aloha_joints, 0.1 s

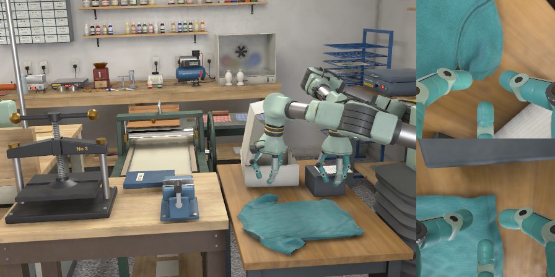R joints 115 31 -100 130 -103 93 103, 363 -95 83, 6 3 -100, -82 57 -3, 30, tips 0 -23 147, 20 12 147, -20 12 147. L joints 108 -10 -105 53 -96 95 10, 576 -126 97, 11 -10 -99, 93 -35 14, 32, tips 0 24 146, 21 -12 146, -21 -12 147. Torso joints 261. Base. Camera 849 1256 622, -6 -96 -27, -100 7 -3
[1.887, -0.173, -1.828, 0.918, -1.684, 1.650, 0.183, 0.22, 0.000, 0.024, 0.146, 0.021, -0.012, 0.146, -0.021, -0.012, 0.147, 2.005, 0.534, -1.746, 2.264, -1.799, 1.617, 1.805, 0.21, 0.000, -0.023, 0.147, 0.020, 0.012, 0.147, -0.020, 0.012, 0.147, 0.261, 0.000, 0.000, 0.000]

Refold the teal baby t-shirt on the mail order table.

[1.836, -0.222, -1.849, 0.842, -1.685, 1.641, 0.103, 0.23, 0.000, 0.024, 0.147, 0.020, -0.012, 0.147, -0.021, -0.012, 0.146, 1.953, 0.530, -1.777, 2.289, -1.863, 1.586, 1.850, 0.21, 0.000, -0.023, 0.147, 0.019, 0.012, 0.146, -0.020, 0.012, 0.146, 0.261, 0.000, 0.000, 0.000]
